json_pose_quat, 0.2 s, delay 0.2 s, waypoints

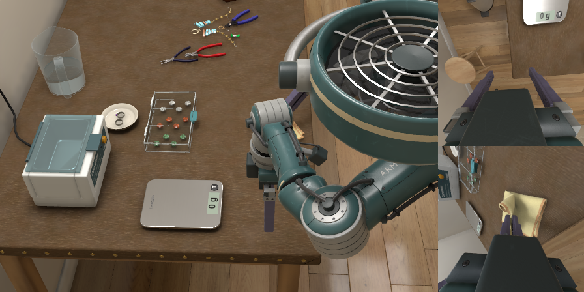R 263 -235 46, 60 29 -75, -67 -32 -67, 3. L 290 129 161, 0 0 -100, 0 -100 0, 80. Camera 304 817 1046, 7 -69 -72, -100 -6 -4
{"right": {"position": [0.263, -0.235, 0.046], "rotation": [0.301, -0.791, 0.498, -0.189], "gripper": 0.003}, "left": {"position": [0.290, 0.129, 0.161], "rotation": [0.000, 1.000, 0.000, -0.001], "gripper": 0.080}}

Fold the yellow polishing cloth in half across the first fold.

{"right": {"position": [0.228, -0.250, 0.033], "gripper": 0.006}}
